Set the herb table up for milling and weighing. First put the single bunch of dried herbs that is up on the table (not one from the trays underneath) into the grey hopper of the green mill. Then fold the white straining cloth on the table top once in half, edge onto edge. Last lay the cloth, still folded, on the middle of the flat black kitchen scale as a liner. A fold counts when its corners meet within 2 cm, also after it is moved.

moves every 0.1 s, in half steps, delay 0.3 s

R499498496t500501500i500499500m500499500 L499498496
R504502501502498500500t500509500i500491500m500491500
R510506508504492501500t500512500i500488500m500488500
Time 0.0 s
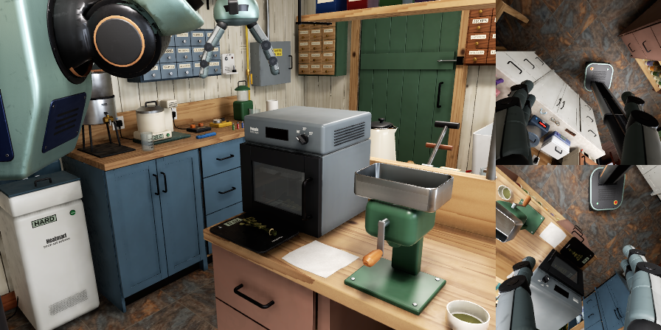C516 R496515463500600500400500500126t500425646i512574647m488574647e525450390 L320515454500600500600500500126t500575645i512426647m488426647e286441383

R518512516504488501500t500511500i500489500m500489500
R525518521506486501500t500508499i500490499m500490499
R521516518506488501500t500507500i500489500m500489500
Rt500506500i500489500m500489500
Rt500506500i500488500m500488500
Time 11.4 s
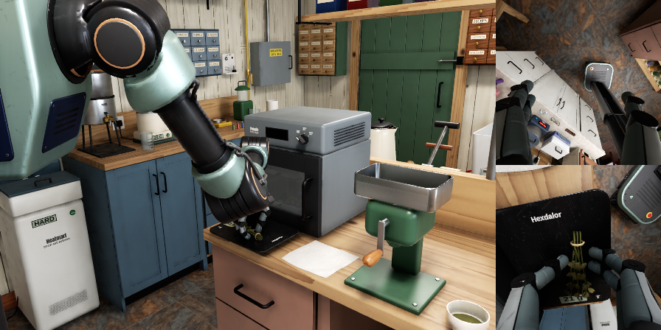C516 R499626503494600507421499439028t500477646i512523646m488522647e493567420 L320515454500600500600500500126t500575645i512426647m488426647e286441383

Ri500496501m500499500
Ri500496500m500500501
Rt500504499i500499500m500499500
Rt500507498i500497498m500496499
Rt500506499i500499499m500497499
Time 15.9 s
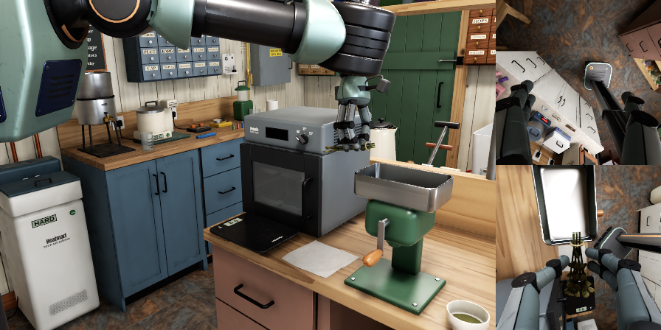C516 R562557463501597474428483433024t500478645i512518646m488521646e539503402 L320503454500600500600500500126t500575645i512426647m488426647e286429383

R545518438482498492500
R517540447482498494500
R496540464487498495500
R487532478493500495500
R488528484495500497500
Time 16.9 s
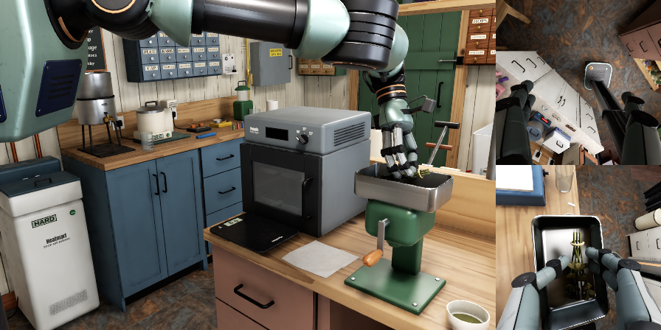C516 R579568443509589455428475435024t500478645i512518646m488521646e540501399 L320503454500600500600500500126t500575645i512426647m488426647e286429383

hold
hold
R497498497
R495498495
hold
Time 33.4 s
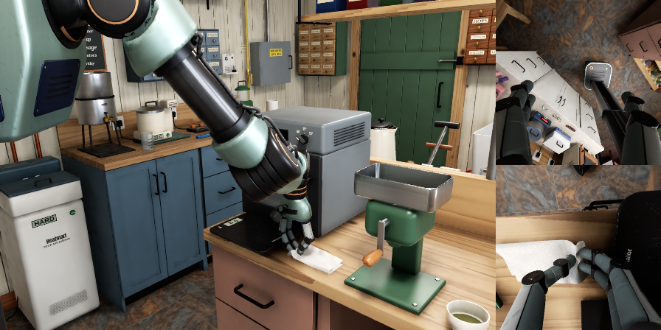C516 R528631485503600503430500571003t500488646i512509647m488508647e506551409 L319503454500600500600500500126t500575645i512426647m488426647e286429383

Rt500506498i500495498m500497498
R503502493t500510497i500493497m500496497
Rt500511496i500491496m500494497
R500502498m500494497
hold
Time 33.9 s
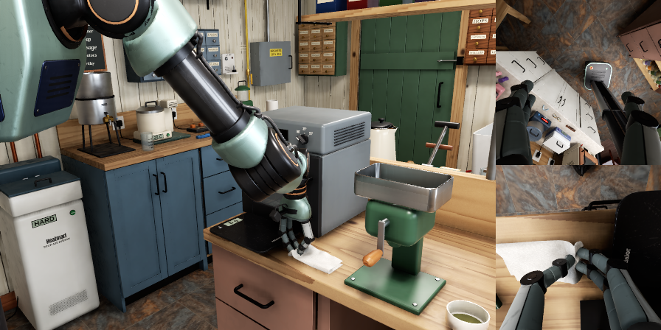C516 R528631485502600503430500571000t500488645i512505647m488503647e506551409 L319503454500600500600500500126t500575645i512426647m488426647e286429383

hold
hold
hold
R499502496
hold
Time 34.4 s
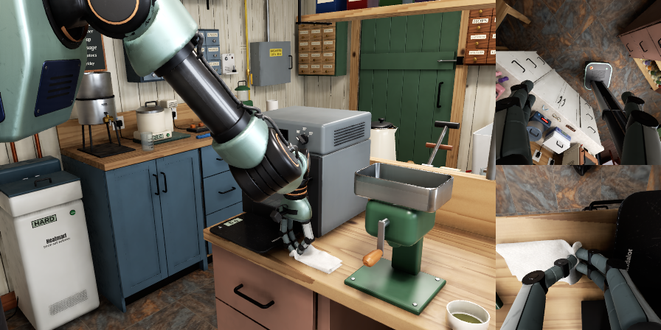C516 R528631484503600503430500571000t500489645i512504647m488503646e506551409 L320503454500600500600500500126t500575645i512426647m488426647e286429383

hold
R492488502
R483474506504500501500
R476462514508500500500
R468456520508500500500
R462466531510498500500
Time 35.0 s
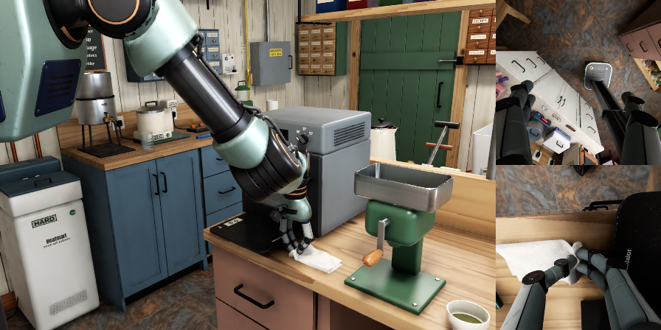C516 R527630485502600503430500571000t500490645i512504647m488503646e506552409 L320503454500600500600500500126t500575645i512426647m488426647e286429383

R458482540511498502500
R455492547504500507500
R456496549497500513500
R456498549495498515500
R457500547495498515500
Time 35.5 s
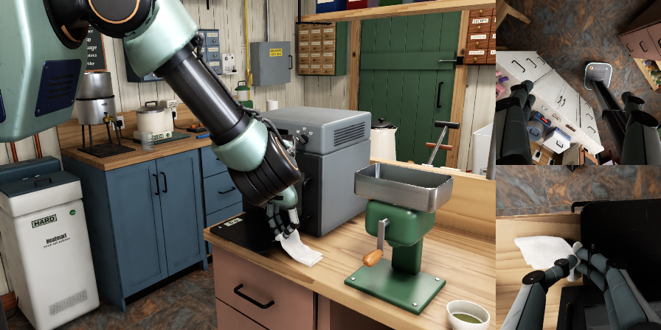C516 R518622492502599511429493570000t500490645i512504647m488503646e504553408 L320503454500600500600500500126t500575645i512426647m488426647e286429383

R457500547495500513500
R457500545494500512500
R462502540496500509500
R465504535499500506500
R468504532499500504500
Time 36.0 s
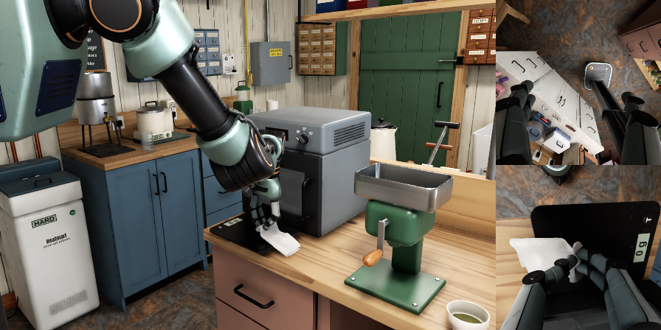C516 R506622506489599507430487571000t500490645i512504647m488503646e495552425 L320503454500600500600500500126t500575645i512426647m488426647e286429383

R471504527
R475502524500500502500
R480502519
R490500510500500502500
hold
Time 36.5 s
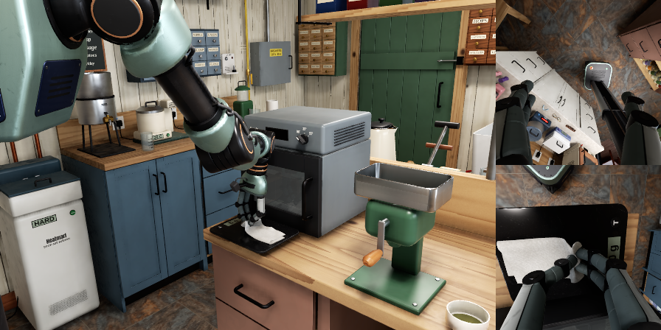C516 R497623515483598504431485571000t500490645i512504647m488503646e487548438 L320503454500600500600500500126t500575645i512426647m488426647e286430383

hold
hold
hold
R500498498t500504498i500497498m500499499
Rt500489501i500514501m500515502
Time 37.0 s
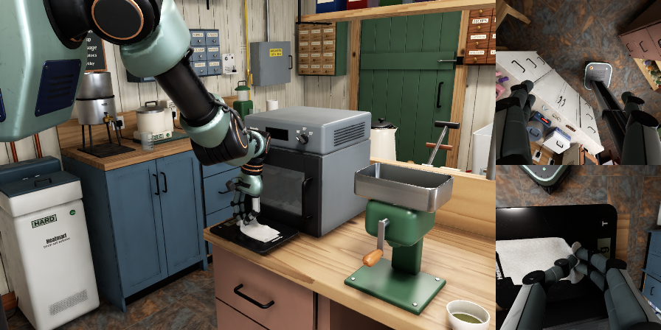C516 R493624519482598504431484571000t500490645i512504647m488503646e485546441 L320503454500600500600500500126t500575645i512426647m488426647e286430383

Rt500472501i500531501m500528502
Rt500467500i500536500m500533501
Ri500528499m500525500
Rt500488499m500519498
hold
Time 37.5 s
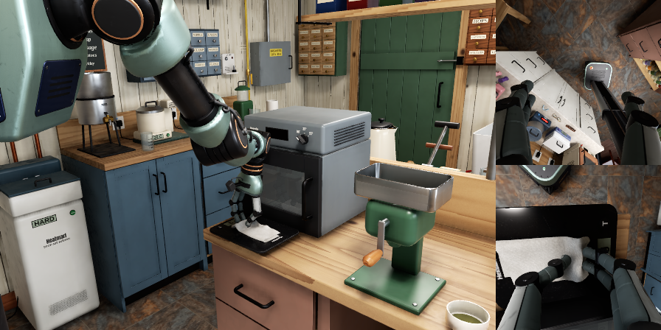C516 R493624519482598504431484571029t500474646i512521648m488519648e485546441 L320503454500600500600500500126t500575645i512426647m488426647e286430383

Rm500506499
hold
hold
R500496498
R500492498
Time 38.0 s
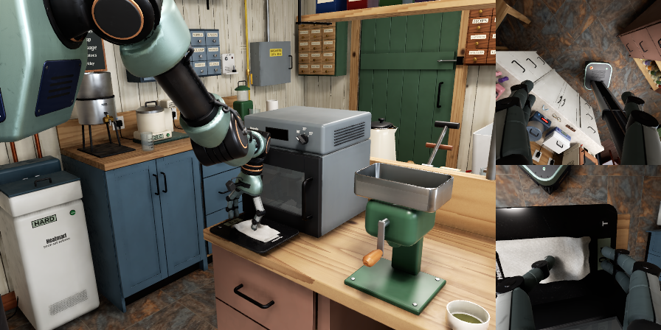C516 R493624519482598504431484571069t500456645i512542647m488542646e485546441 L320503454500600500600500500126t500575645i512426647m488426647e286430383

R502490498
R501488496
R499482496
R500474498
R499460496
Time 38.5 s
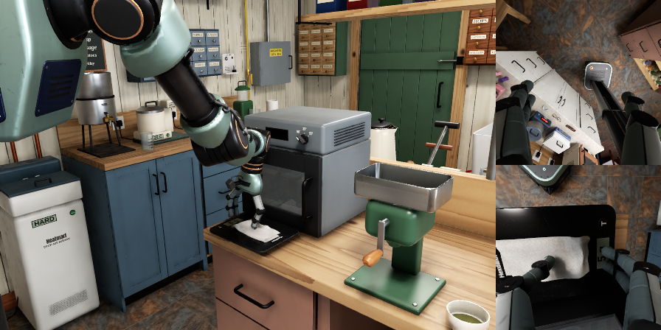C516 R494623519482598504431484571069t500456645i512543647m488543646e486546441 L320503454500600500600500500126t500575645i512426647m488426647e286430383

R499444494
R491436490
R481432480
R475432471
R472434467
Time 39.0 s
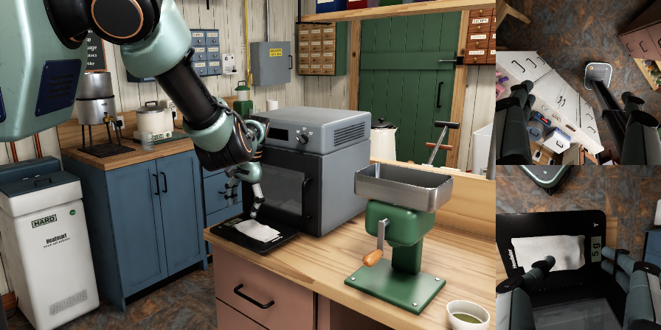C516 R493612518482598504431484571069t500456645i512543647m488543646e487548438 L320503454500600500600500500126t500575645i512426647m488426647e286430383

R472442469
R476454477
R484470485
R492486492
hold
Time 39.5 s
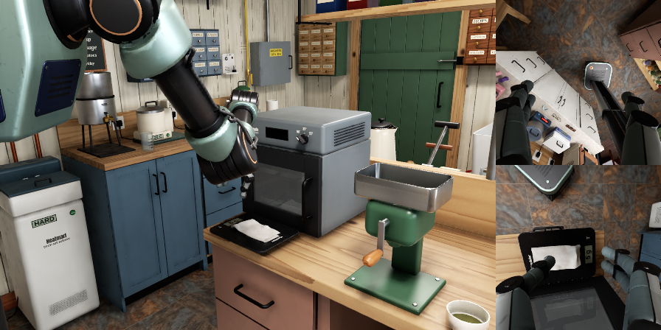C516 R486595511482598505431484571069t500456645i512543647m488543646e489552431 L320503454500600500600500500126t500575645i512426647m488426647e286430383

hold
hold
R502498498
hold
hold
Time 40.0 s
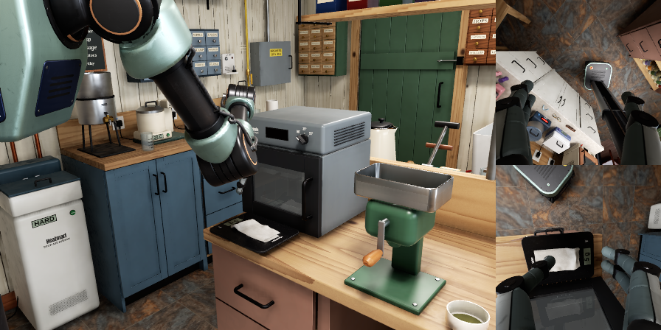C516 R484593510482598504431484571069t500456645i512543647m488543646e489552430 L320503454500600500600500500126t500575645i512426647m488426647e286430383

hold
hold
hold
hold
hold
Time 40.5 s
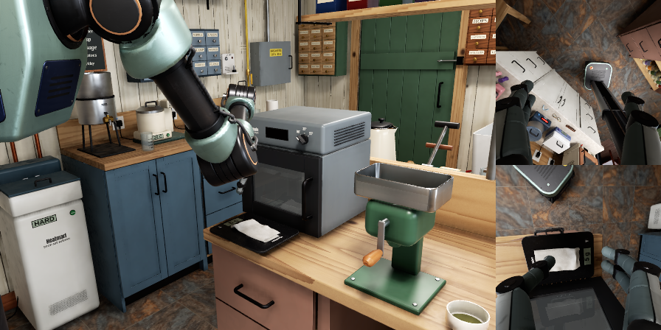C516 R485593510482598504431484571069t500456645i512543647m488543646e489552430 L320503454500600500600500500126t500575645i512426647m488426647e286430383

hold
hold
hold
hold
hold
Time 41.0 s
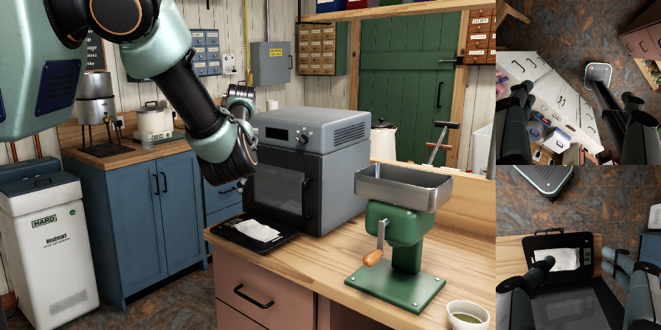C516 R485593510482598504431484571069t500456645i512543647m488543646e489552430 L320503454500600500600500500126t500575645i512426647m488426647e286430383

done
